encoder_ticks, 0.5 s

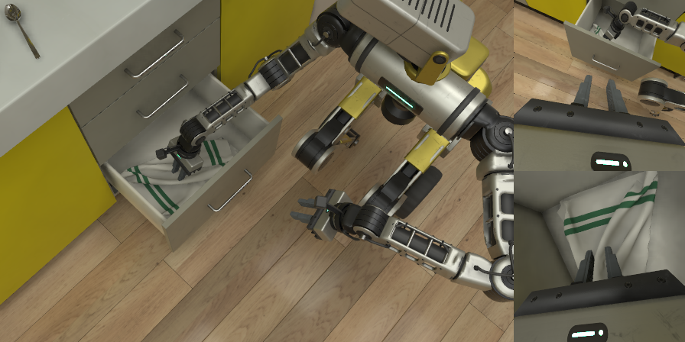R joints 9 23 2 71 23 -63 -1, 457 -401 239, 33 -5 -94, -14 -99 0, 21. L joints 82 42 -92 118 84 -41 -3, 398 -12 560, 14 -70 -70, -98 -20 0, 28. Torso joints 7. Camera 829 137 1765, -33 -22 -92, -68 73 6
2147,2308,2073,2860,2307,1330,2035,21,2986,2529,997,3392,3004,1585,2010,28,7

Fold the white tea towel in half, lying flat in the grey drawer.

2111,2367,2025,2893,2422,1296,1833,21,2986,2529,997,3392,3003,1585,2010,28,7
